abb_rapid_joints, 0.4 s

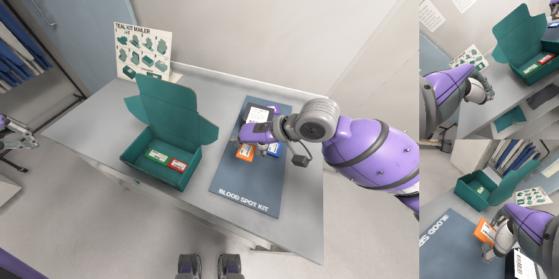R joints 46 53 -39 128 62 -67 -13, 388 -120 942, 9 -4 -100, 42 91 0, 29, tips 16 17 111, 16 78 113, 6 45 63, -10 43 55. L joints -3 50 52 108 88 -83 -36, 349 466 1034, 16 -8 -98, -88 44 -18, 0, tips 14 -46 123, 21 -51 124, 5 -47 123, -10 -43 56. Torso joints 482. Base. Head 0 54. Camera 132 0 1362, 58 0 -81, 0 -100 0
T_ROB_R: MoveAbsJ [46.1,52.8,-39.3,127.9,61.7,-67.1,-12.5], vmax, fine, tool0;
T_ROB_R: g_MoveTo 29.0;
T_ROB_R: Set_thumb [16.0,17.4,111.0];
T_ROB_R: Set_index [15.7,77.7,112.7];
T_ROB_R: Set_middle [6.3,45.1,62.6];
T_ROB_R: Set_ring [-10.2,43.0,55.5];
T_ROB_L: MoveAbsJ [-2.9,50.3,52.4,108.3,88.2,-82.9,-36.4], vmax, fine, tool0;
T_ROB_L: g_MoveTo 0.0;
T_ROB_L: Set_thumb [14.5,-46.1,123.2];
T_ROB_L: Set_index [21.2,-51.3,124.0];
T_ROB_L: Set_middle [5.4,-46.6,122.9];
T_ROB_L: Set_ring [-10.4,-43.0,55.7];
Set_torso [481.7];
Set_base [0.0,0.0,0.0];
Set_head [0.0,54.5];

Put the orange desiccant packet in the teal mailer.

T_ROB_R: MoveAbsJ [48.5,41.7,-47.0,138.5,47.5,-79.1,3.1], vmax, fine, tool0;
T_ROB_R: g_MoveTo 14.0;
T_ROB_R: Set_thumb [16.4,23.1,110.0];
T_ROB_R: Set_index [16.4,72.3,111.5];
T_ROB_R: Set_middle [6.4,44.4,62.8];
T_ROB_R: Set_ring [-10.2,42.2,56.1];
T_ROB_L: MoveAbsJ [-2.8,50.3,52.3,108.2,88.2,-82.8,-36.4], vmax, fine, tool0;
T_ROB_L: Set_thumb [21.1,-82.3,100.5];
T_ROB_L: Set_index [19.1,-34.7,115.9];
T_ROB_L: Set_middle [4.4,-31.8,113.0];
T_ROB_L: Set_ring [-10.4,-42.5,56.0];
Set_base [0.0,0.2,0.0];
Set_head [0.2,54.4];
